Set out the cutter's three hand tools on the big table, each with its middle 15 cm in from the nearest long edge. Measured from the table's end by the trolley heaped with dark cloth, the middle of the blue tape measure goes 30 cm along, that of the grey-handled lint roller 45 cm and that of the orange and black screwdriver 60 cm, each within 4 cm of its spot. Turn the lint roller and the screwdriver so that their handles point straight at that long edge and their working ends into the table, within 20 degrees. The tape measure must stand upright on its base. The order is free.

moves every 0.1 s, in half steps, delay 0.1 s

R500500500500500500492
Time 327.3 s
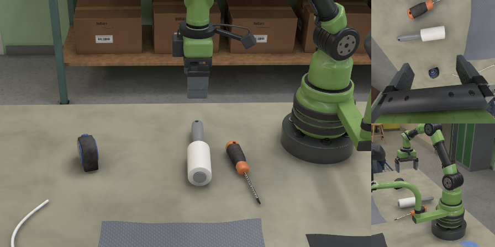C533 R512636493500600500507500400094

R501512502500506500500
R502528503500516500500
R505546507500536500500
R506556508500556500500
R509560509500574500500
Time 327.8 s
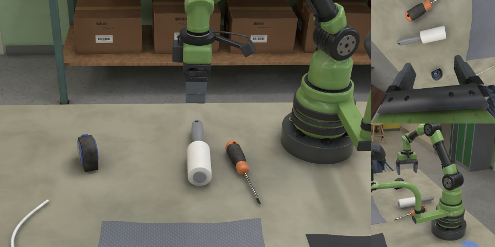C533 R513641494500600500491500400086

R509562509500582500500
R507562510500586500500
R507562510500588500500
R507562510500590500500
R507564510500590500500
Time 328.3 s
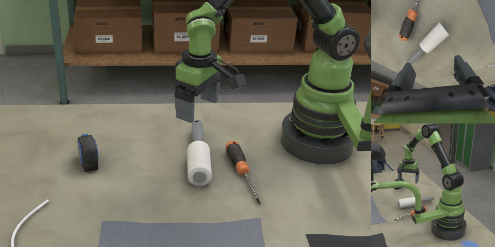C533 R514654496500600500436500423086

R507566510500590500500
R506564508500588500500
R507564507500586500500
R509562509500582500500
R509558509500570500500
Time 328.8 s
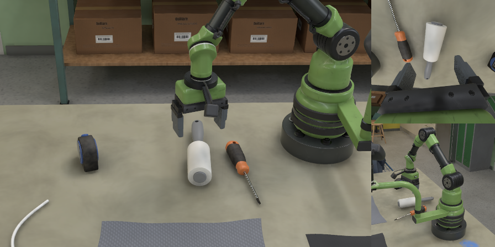C533 R515668498500600500403500474086

R509552509500550500500
R506538505500530500500
hold
hold
R500502500
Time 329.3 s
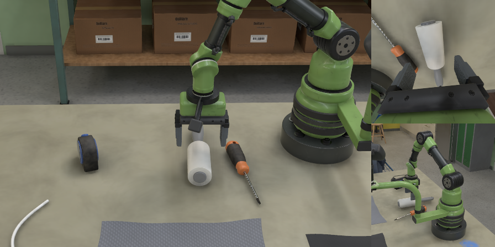C533 R516675499500600500400500498086

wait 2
R499518498
R500538497500502500500
R499562496
R498574497
R499568498501502502500
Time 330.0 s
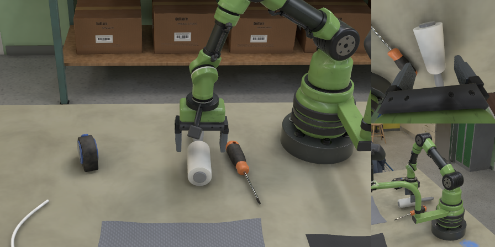C533 R516683498500600500400500498086

R500554500501502502460
R500532500500502500460
R500516500500500500460
R500506500498500501460
R500504500498500501490
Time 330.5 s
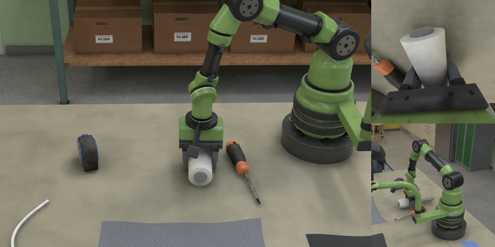C533 R516690498500600500400500499051

R500504500500500500490
R500500500500500500490
R498480501
R498456501
R498432501
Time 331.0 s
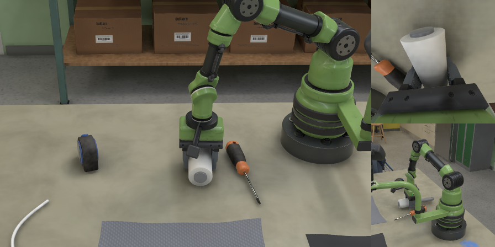C533 R516689498500600500400500499051

R500426500
R500444500
R500468500
hold
hold
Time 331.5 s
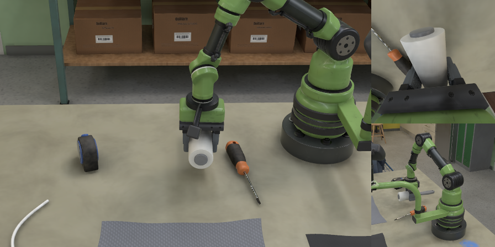C533 R516677498500600500400500499051

hold
R486490512
R469482525500498500500
R440480550
R416484572500496500500
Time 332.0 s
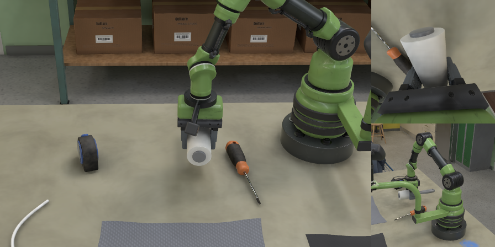C533 R512675501500600500400500498051

R400494591500494500500
R393504595500492500500
R402524587
R416544572501494502500
R445562547
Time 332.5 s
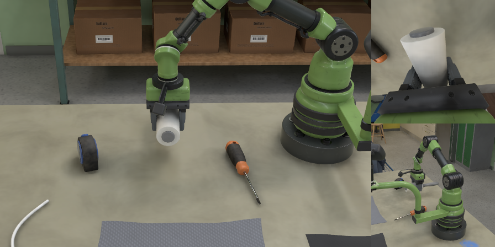C533 R492677519501600499400501495051

R468572528
R486566512501498502500
R496552505
R500530503
hold
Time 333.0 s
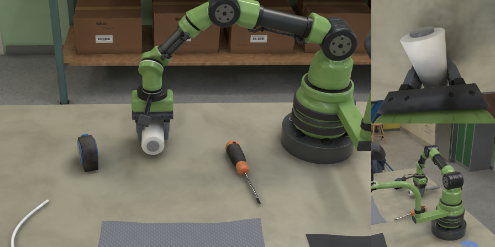C533 R488689522500600500400500493051

hold
hold
R500500500500500500532
hold
hold
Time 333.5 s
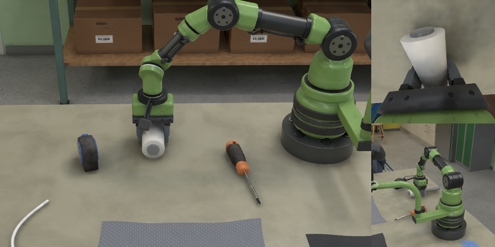C533 R488690522500600500400500493061

hold
R500496500
R499478498
R499454498
R502420496497500502500
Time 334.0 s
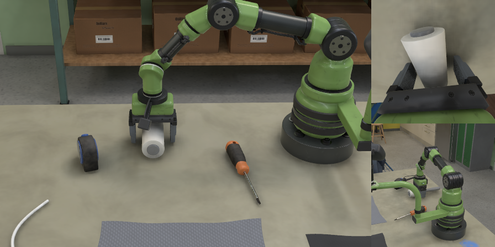C533 R488688522500600500400500493083

R510396490491498504500
R538398481476496505500
R566420473463496504487
R591452465455496502500
R603476462456498504500
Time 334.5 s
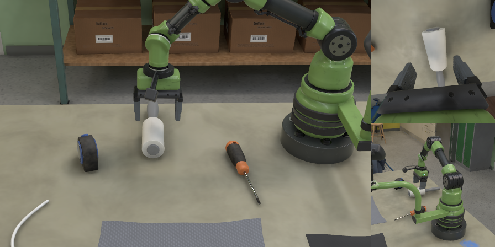C533 R495670519497599487400496492070

R611496456463500504500
R614508453473502504500
R618518456490498503500
R620522459503490500500
R623526462516480498500
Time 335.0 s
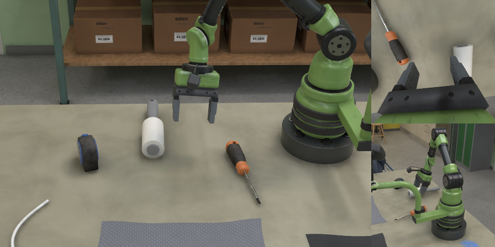C533 R517670510494594466401491492070

R622530465523470494500
R604534473522470489500
R579534481518476487500
R548526488512486489500
hold
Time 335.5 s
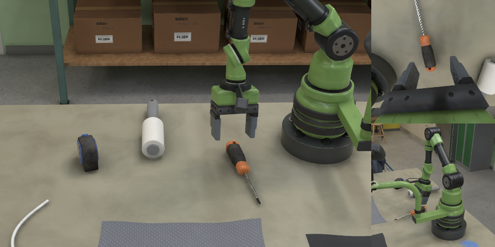C533 R537676504503598478403497475070

hold
hold
R500502500
hold
R500504500
R499510498
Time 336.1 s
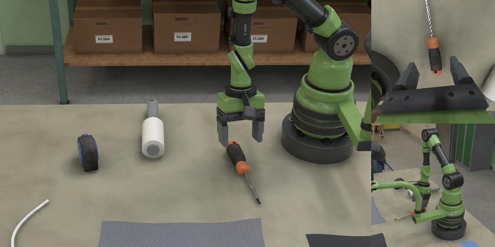C533 R539677503505598480404500473070

R498520497500502500500
R498532497500504500500
R498542497500506500500
R498552497
R496550498
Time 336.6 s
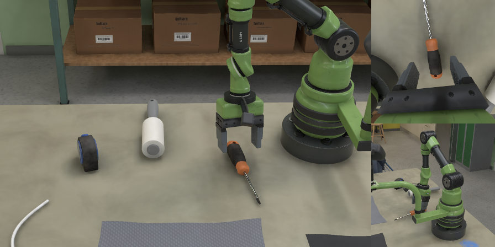C533 R539683503505598480403500475070

R499542498500502500500
R499530498500502500460
R500518500500500500460
R500508500500500500460
R500502500500500500460
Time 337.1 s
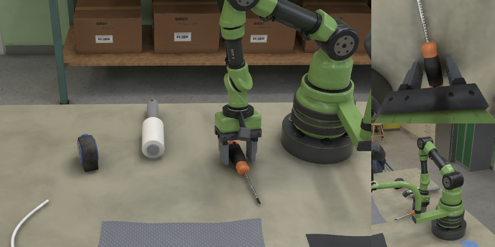C533 R538690502505598480403500476033

R500502500500500500490
R500502500500500500490
R500494500500500500490
R498478501
R498458501
R501440502
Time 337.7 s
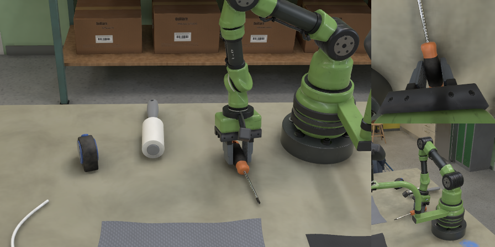C533 R538687502505598480403500476033

R503438500
R503446500
R501464502
R501480502
hold
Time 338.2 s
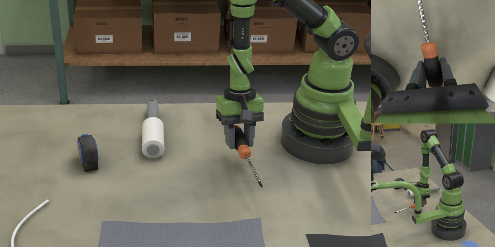C533 R538678502505598480403500476033

hold
hold
hold
R496490515497506502500
R492482533495514503500
R484478563495522503500
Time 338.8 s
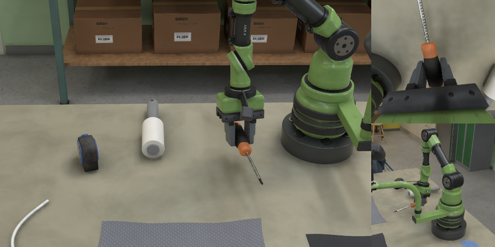C533 R538676505503598479402499479033

R476482588494526502500
R467488609494526502500
R459494622495524503500
R455502630500516503500
R457512633505508504500
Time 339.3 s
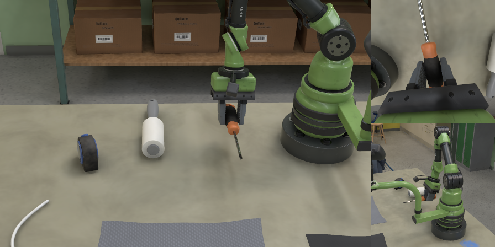C533 R531673525498597474400496495033

R461530628510500500500
R468548614512494496500
R477562582508494494500
R486570549505496494500
R493562522502498496500
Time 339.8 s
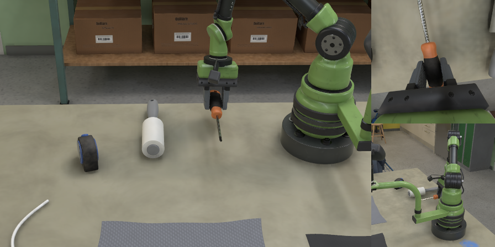C533 R525683546500598479400499494033

R497550510
hold
R498514501
R500504500
hold
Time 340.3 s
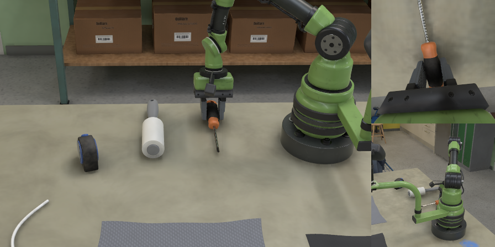C533 R525689547501598479400500493032

hold
hold
R500500500500500500532
hold
hold
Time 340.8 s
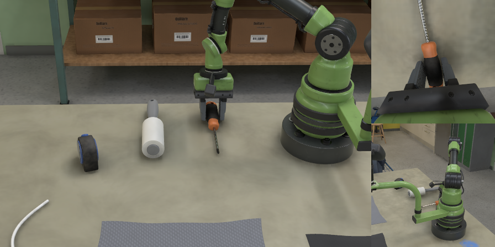C533 R525689547501598479400499493058

hold
R500490500
R497472500
R493444497501500502500
R488414494503502505500
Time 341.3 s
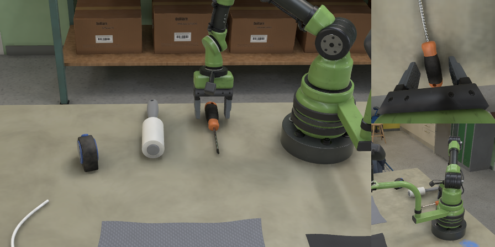C533 R524684547500598480400499493064

R469404480505508511500
R441408458507522517500
R413430436505536521529
R394452423501550522500
R383472418495558521500
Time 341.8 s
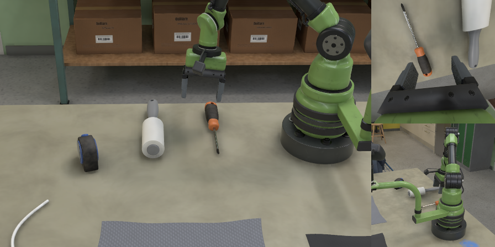C533 R513669539487598485401489509094

R381486418488564518500
R378492418481568518500
R376494419475570520500
R375494417471572521500
R377494416466574522500
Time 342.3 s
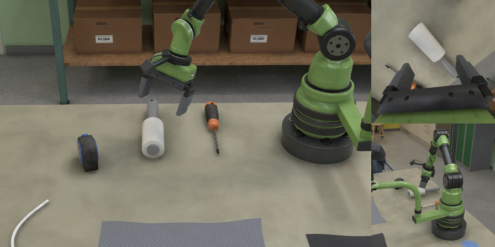C533 R486667521466593484421481559093

R380494414459574522500
R381494415455572522500
R383496418453564521500
R387502423456552521500
R403508436465536520500
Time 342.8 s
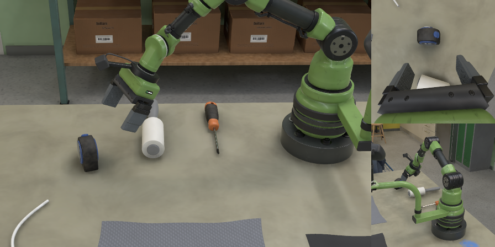C533 R465666506447582479455494589093

R428516450477520516500
R455516468488508511500
hold
R490506493
hold
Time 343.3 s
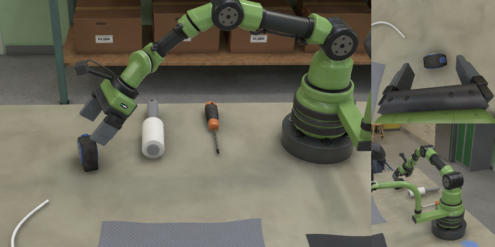C533 R455669500439576476463500593093

hold
hold
R493516497500504500500
R487532495500508500500
R479556491500514500500
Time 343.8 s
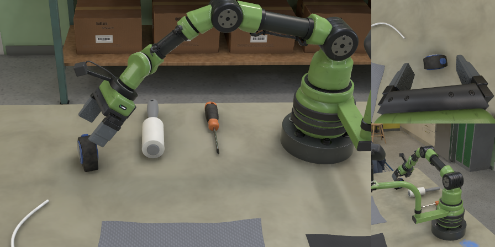C533 R454672499439576477465500594093

R473572490500518500500
R473574492
R475564496
R482542498501504502500
R490524500
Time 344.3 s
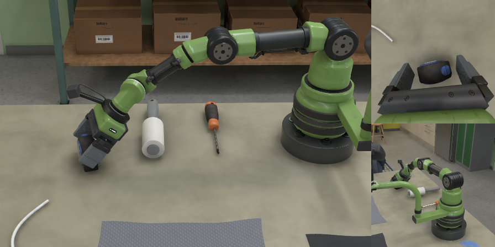C533 R449684498437576482472500596093

R494510499
R497506500500500500460
R498506501500500500460
R500504500500500500460
R501504502500500500490
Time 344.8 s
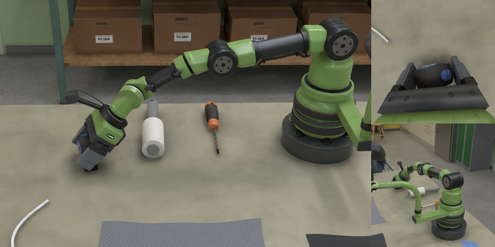C533 R449685498437576482473500596073

R501502502500500500490
R501494502500500500490
R498482501
R497460500
R496440498
R500436497
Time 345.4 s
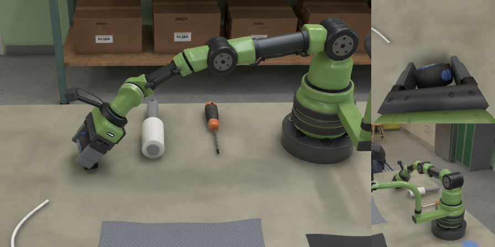C533 R448681498437576482473500596073

R502444499
R503464500
hold
R500494500
hold
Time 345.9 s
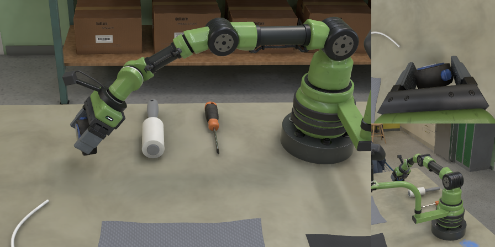C533 R449674498437576482473500596073

hold
hold
R499488516
R497480537500504500500
R494476571500510500500
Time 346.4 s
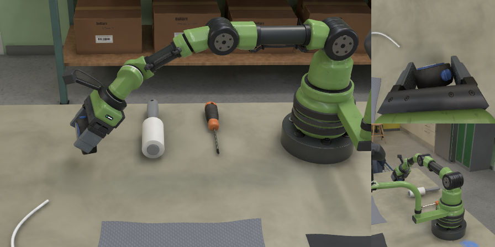C533 R448672500437575483473500596073

R492484596500516500500
R492496621500520500500
R495512628500520500500
R497536613500520500500
R496556584500518500500
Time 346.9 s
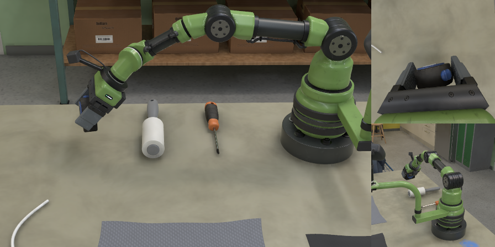C533 R447672522435575490485500599073

R496566550
R496560522
R499546508
R498532501
R500518500
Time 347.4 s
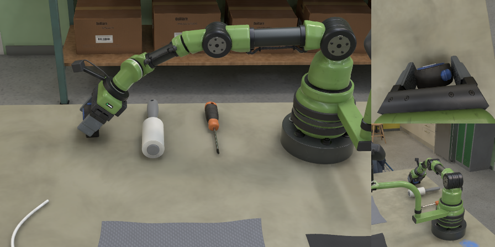C533 R446684528435575494490500600073

hold
hold
R500500500
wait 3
R500500500500500500521
hold
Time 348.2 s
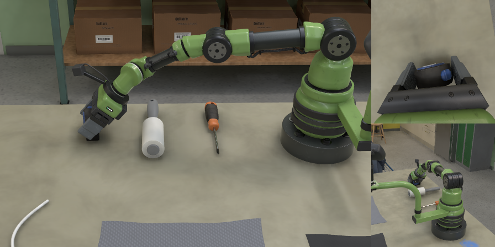C533 R446685528435575494490500599080

hold
hold
R500496500
R503488500
R508468501
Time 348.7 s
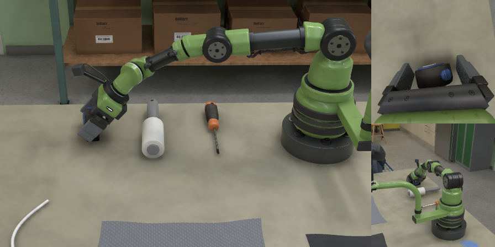C533 R446684528435575493490500599094

R517444503
R526418501
R533402501
R543396499
R554398501
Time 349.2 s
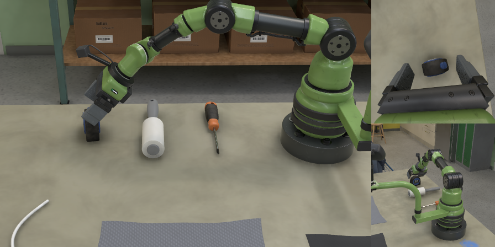C533 R452667528434575494490500600094

R556412499
R550434501
R534458500
hold
hold
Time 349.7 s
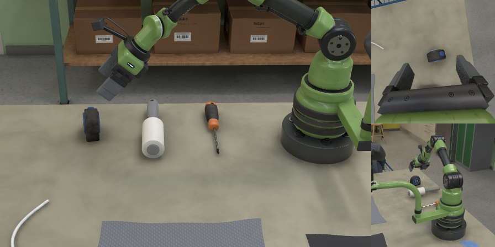C533 R460655528434575494490500600094

hold
R502500499
hold
hold
R500500500
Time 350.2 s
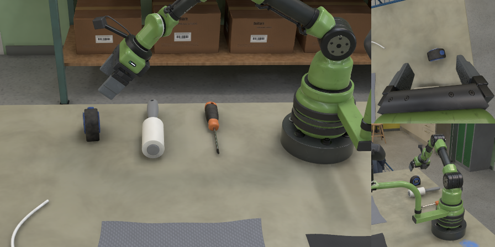C533 R460655528435575494490500600094

hold
hold
hold
